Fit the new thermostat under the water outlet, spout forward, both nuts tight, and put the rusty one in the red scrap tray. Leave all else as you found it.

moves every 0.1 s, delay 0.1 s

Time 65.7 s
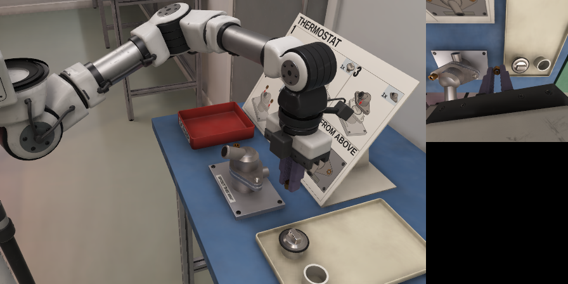C536 R536620376501600500553500415014e480572447

R506501495500515500500
R506502495500514500500
R506503496500514500500
R506504496500515500500
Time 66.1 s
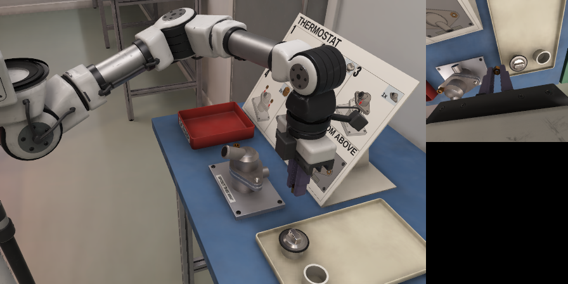C536 R539620374500600500532500405014e483573444

R506504496500515500500
R505505496500514500500
R505506496500513500500
R505507496500514500500
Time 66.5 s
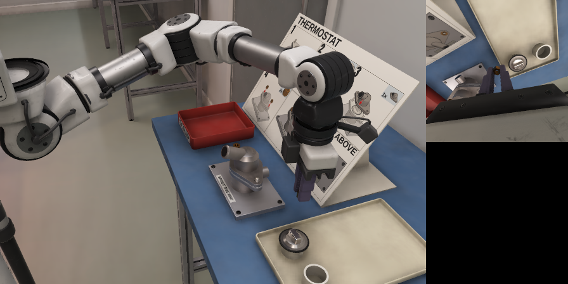C536 R541622373500600500511500401014e485576442

R506507496500514500500
R505507496500513500500
R505508496500513500500
R505508497500513500500
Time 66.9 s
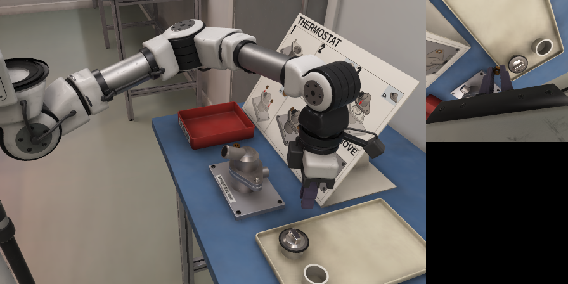C536 R543625371500600500491500400014e487578440

R505508497500512500500
R505508497500511499500
R505509497500511499500
R504509497500511500500
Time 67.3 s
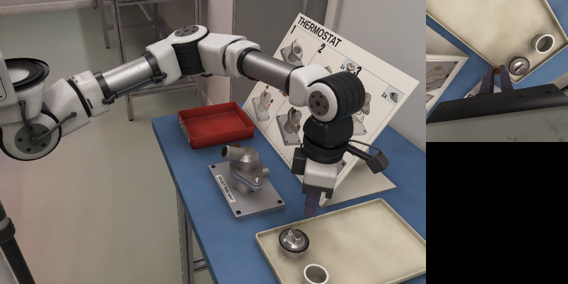C536 R546628370500600500473500404014e488580439

R504508497500511500500
R504508497500511500500
R504508497500510500500
R504507497500509500500
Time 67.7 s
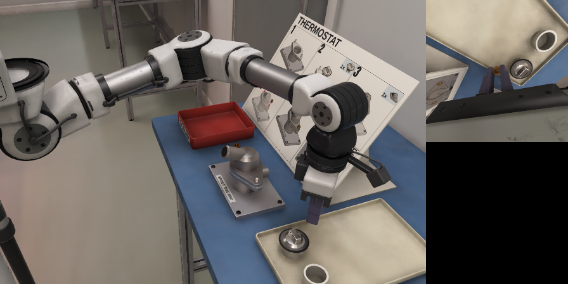C536 R547632368500600500458500409014e490583437

R504507498500509500500
R503507498500509500500
R503507498500508500500
R503506498500507500500
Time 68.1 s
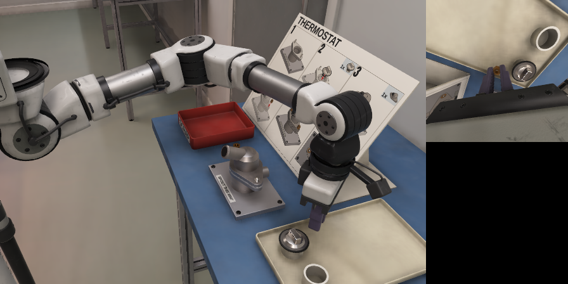C536 R549635367500600500446500416014e491585436

R502505498500506500500
R502505498500506500500
R502504498500505500500
R501503499500503500500
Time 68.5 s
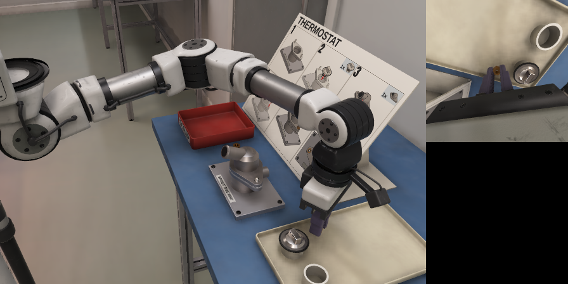C536 R550638367500600500438500422014e492586435

hold
hold
hold
hold
R500502501
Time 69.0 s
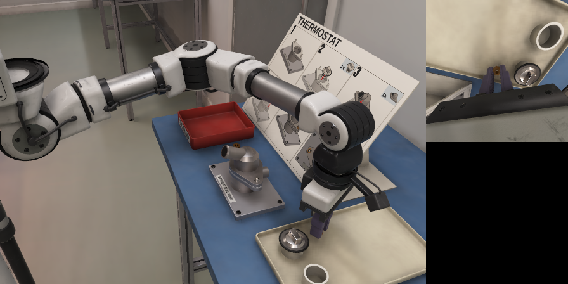C536 R550638366500600500436500423014e492587435

R500504501
R500504500
R500503499
R500502500
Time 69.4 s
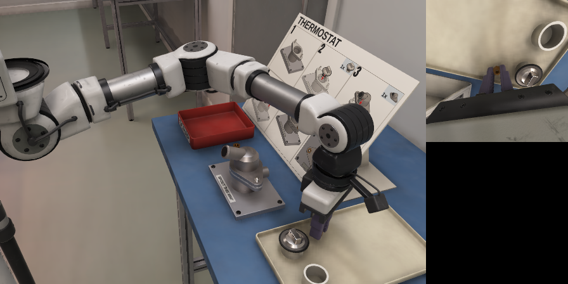C536 R550640366500600500436500423014e492587435

R500502500
hold
R500501500
R500501500
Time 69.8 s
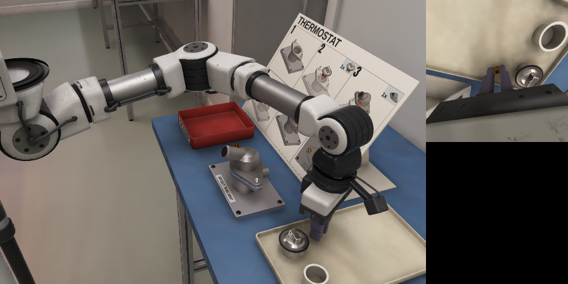C536 R550640366500600500436500423014e492588435

hold
R500501500
R500501500
R500502500
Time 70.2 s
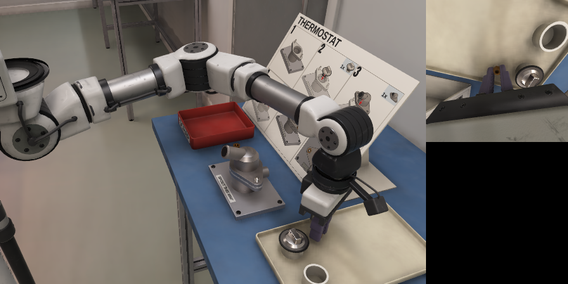C536 R550641366500600500436500423014e492588435

hold
R500501500
R500501500
hold
R500502500
hold
R500500500
hold
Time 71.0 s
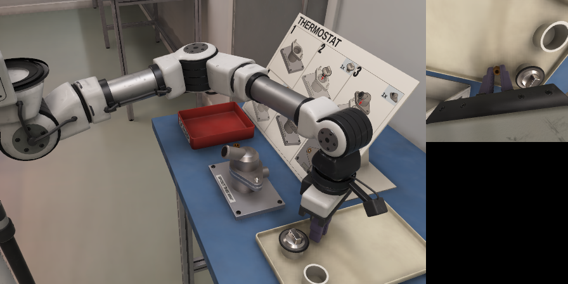C536 R550641366500600500436500423014e492588435

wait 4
R500500500500500500514
R500500500500500500510
hold
hold
hold
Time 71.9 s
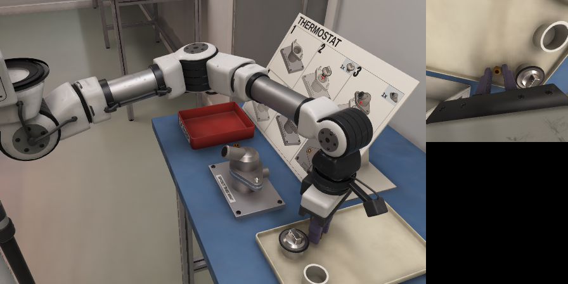C536 R550641366500600500436500423024e492588435

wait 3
R500494500
R500489500
R500486500
R500486500
R500486500
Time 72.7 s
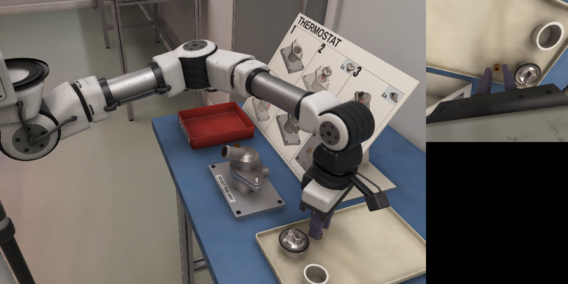C536 R550638366500600500436500423024e492586435

R499487500500501500500
R499488501500503500500
R499488503500504500500
R498487504500505500500
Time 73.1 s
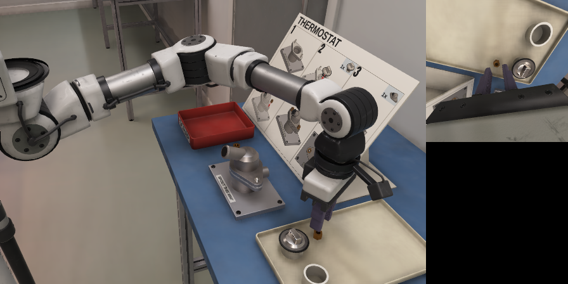C536 R550632366500600500434500425024e491583435

R497487505500507500500
R496487505500509500500
R495487506500511500500
R495487508500513500500
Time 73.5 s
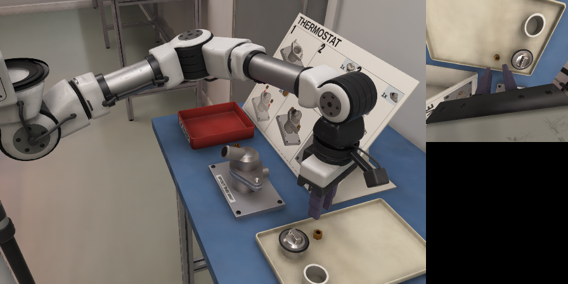C536 R549627368500600500427500431024e490581436

R494487509500514500500
R493488510500515500500
R493488511500517500500
R492489512500518501500
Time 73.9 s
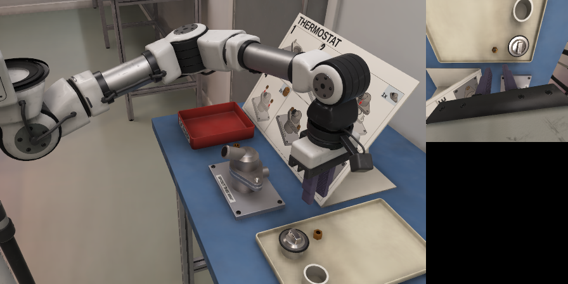C536 R546621372501600500415500448024e488579439

R492490512500519501500e489488511
R492491513500519500500e488485511
R491492513500519500500
R491494513500518500500
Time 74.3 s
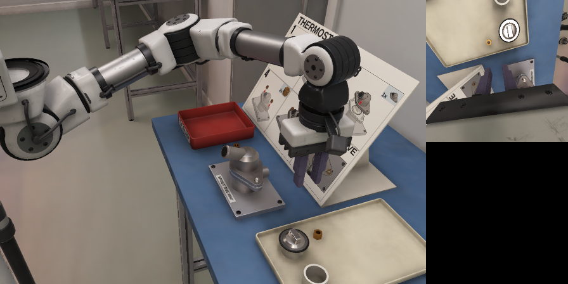C536 R543617377500600500404500473024e484575444

R491495513500517500500
R491496514500516500500
R490497514500516501500
R490498515500516501500e488496512
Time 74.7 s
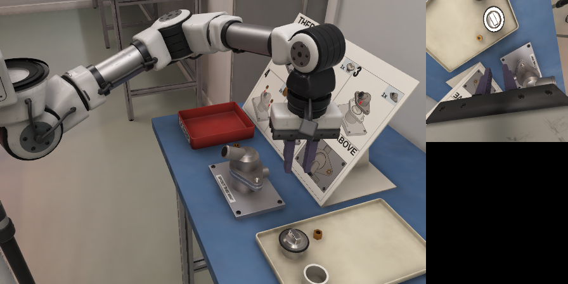C536 R538614384501600500400501501024e479576450

R489498516500515500500e484489513
R489498517501515500500e484492514
R488498517500515500500
R488498518500515500500
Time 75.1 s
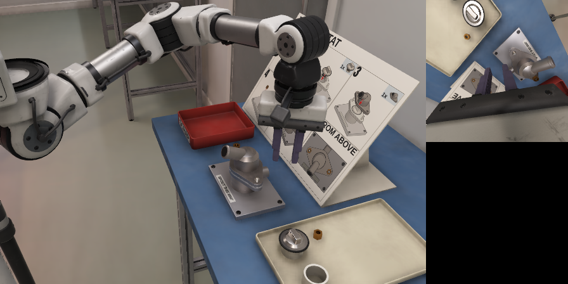C536 R534613390500600500403500524024e472573456

R488498519500515500500
R488498519500515500500
R488499518500515501500e484497512
R489499517500514501500e481489511
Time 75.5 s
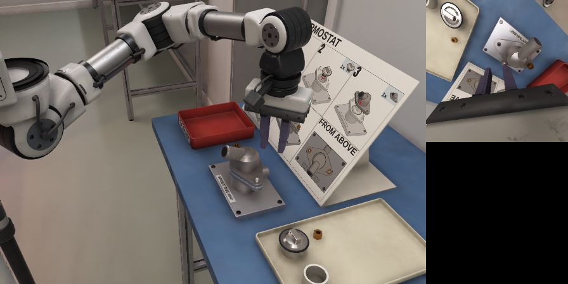C536 R529613397501600500410501543024e467575461

R489499516500514500500e482494511
R489499516500514500500e485501511
R489499515501514500500
R490499514501513500500
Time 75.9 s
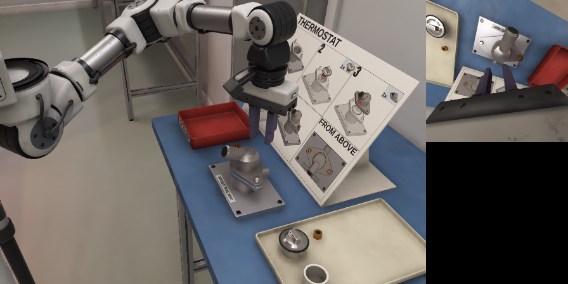C536 R524612405500600500422500563024e459573466

R491500512500513500500e487498507
R493500510500512501500e486491505
R493500509500512501500e488493504
R493503507500512500500
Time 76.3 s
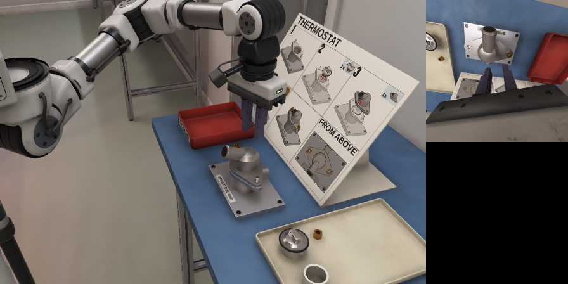C536 R520612410500600500435500576024e453571469

R493506506500511500500
R493508505500510500500
R493509504500510500500
R493509504500510500500
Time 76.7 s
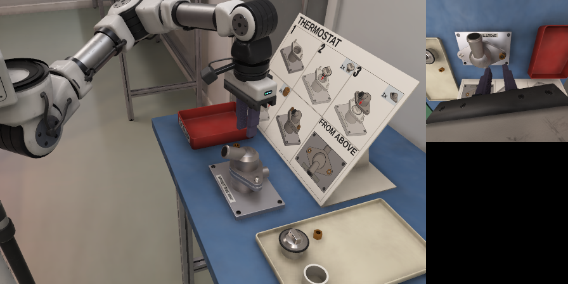C536 R517614412500600500447500585024e451574471

R494510503500509500500
R495509502500508500500
R495509502500507500500
R496508502500506500500e495502503
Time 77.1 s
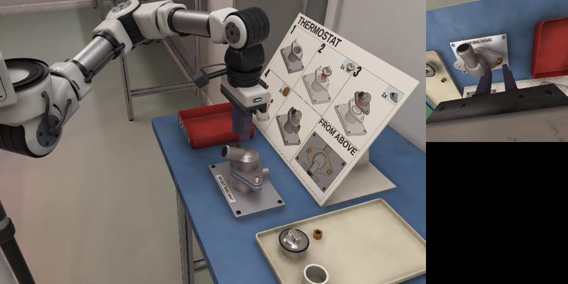C536 R515618413500600500459500591024e449578473

R497506502500505500500e495496501
R498503501500503500500e496494500
Re499499500
hold
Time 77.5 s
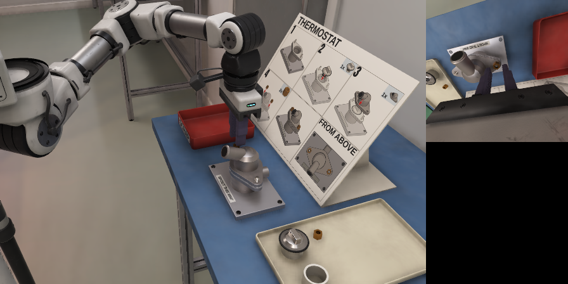C536 R513621414500600500465500594024e447577474

hold
hold
R500503500
R500505500
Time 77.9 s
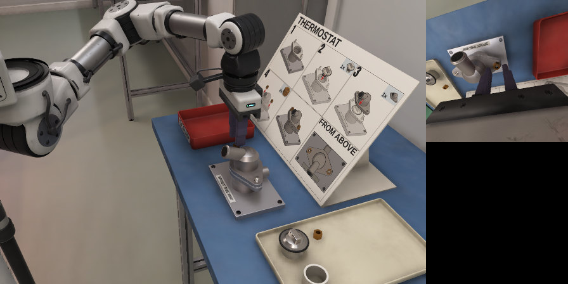C536 R513621414500600500466500594024e447578474

R500506500
R499506499
R499506499
R500505500
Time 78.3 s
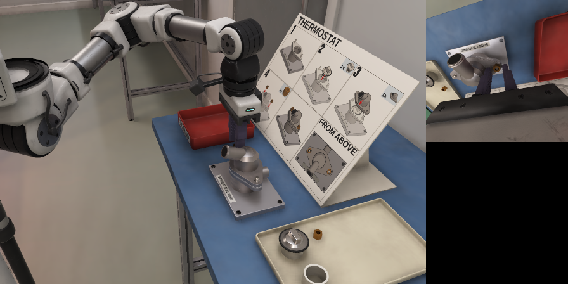C536 R513624414500600500466500594024e447579474

R500505500
R500506500
R500506500
hold
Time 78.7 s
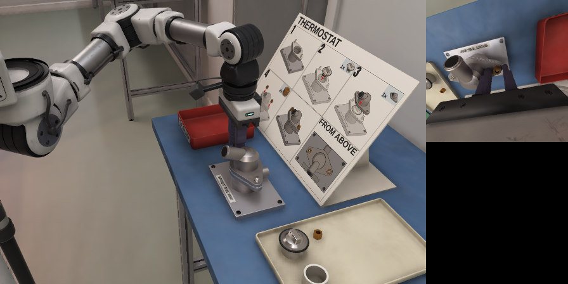C536 R513626414500600500466500594024e447580474

R499501499
hold
R500500500
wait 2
R500500500500500500497
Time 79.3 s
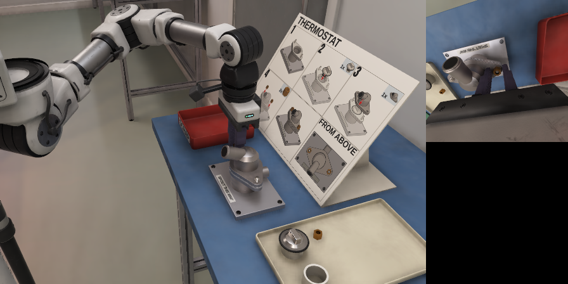C536 R513626414500600500466500594024e447580474

hold
hold
R501500500
hold
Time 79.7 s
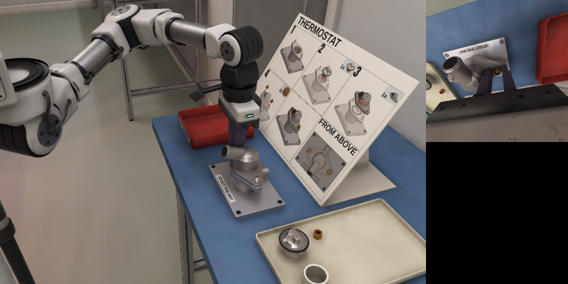C536 R513626414500600500466500594021e447580475

hold
hold
R500500500500500500494
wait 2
R500500500500500500494
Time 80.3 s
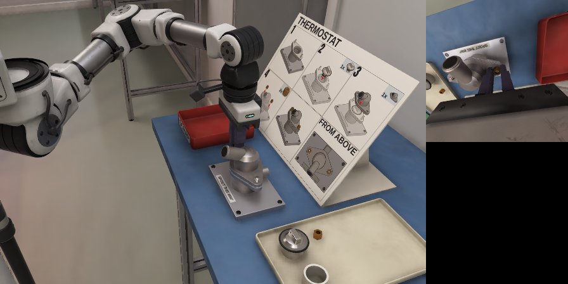C536 R513626414500600500466500594015e447580474

hold
R500500500500500500495
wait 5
R500500500500496500500
R500500500500487500500
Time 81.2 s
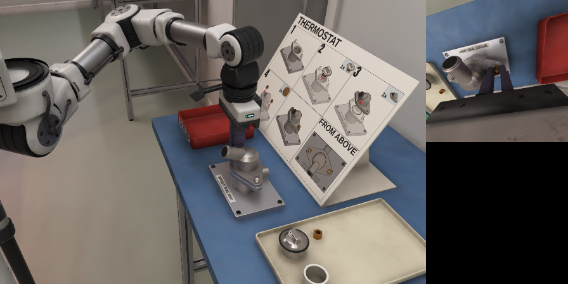C536 R513626414500600500465500594014e447580474

R500500500500481500500
R500500500500479500500
R500500500500479500500
R500500500500479500500
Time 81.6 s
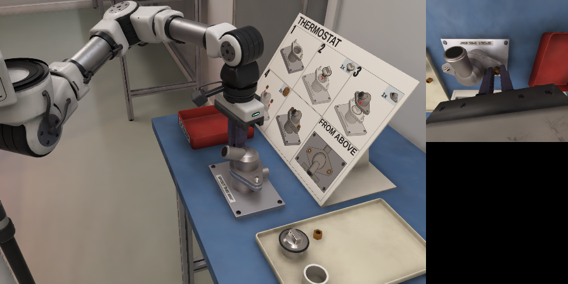C536 R513626414500600500441500581014e446578474

R500500500500479500500
R500500500500479500500
R500500500500479500500
R500500500500479500500
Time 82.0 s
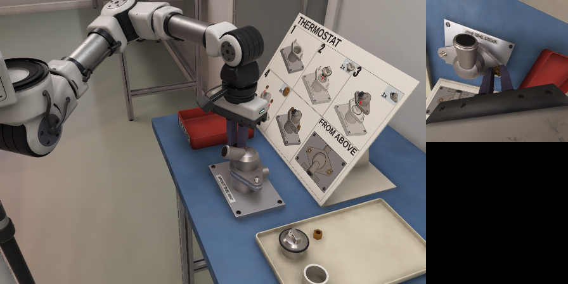C536 R513626414500600500417500556014e445575474

R500500500500479500500
R500500500500479500500
R500500500500479500500
R500500500500481500500
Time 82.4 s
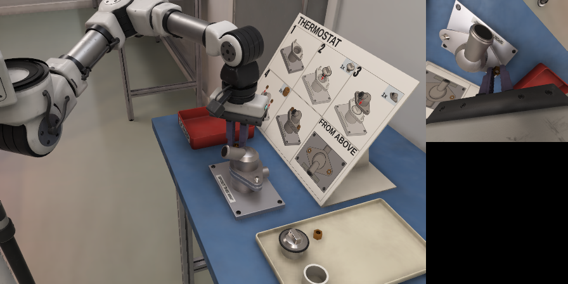C536 R513626414500600500404500528014e445572473

R500500500500488500500
hold
R500500500500499500500
hold
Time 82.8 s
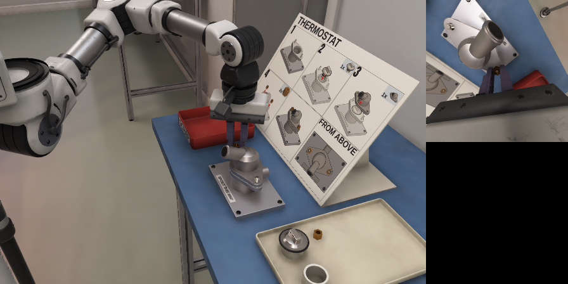C536 R513626414500600500401500517014e444570473

hold
R500500500500497500500
R500500500500478500500
R500500500500457500500
R500500500500446500500
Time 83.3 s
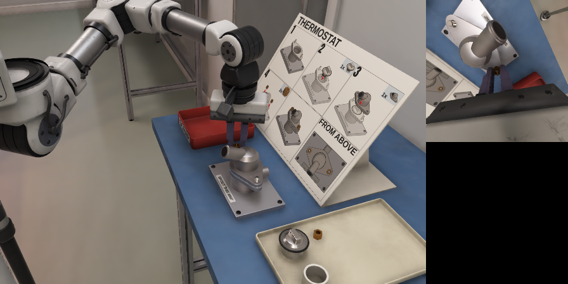C536 R513626414500600500400500504014e444569472

R500500500500445500500
R500500500500445500500
R500500500500444500500
R500500500500444500500
